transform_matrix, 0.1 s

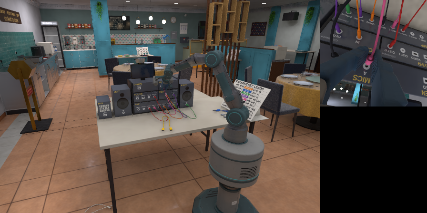R 611 384 1040, 64 7 -77, -12 99 -1, 13. Base. Camera -1018 755 1511, 91 -19 -36, -21 -98 -1
matrix: -0.763 -0.116 0.636 0.611 -0.094 0.993 0.068 0.384 -0.640 -0.008 -0.768 1.040; gripper: 0.013
base: 0.000 0.000 0.000

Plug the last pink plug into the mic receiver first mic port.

matrix: -0.762 -0.116 0.637 0.614 -0.094 0.993 0.068 0.385 -0.640 -0.008 -0.768 1.039; gripper: 0.000
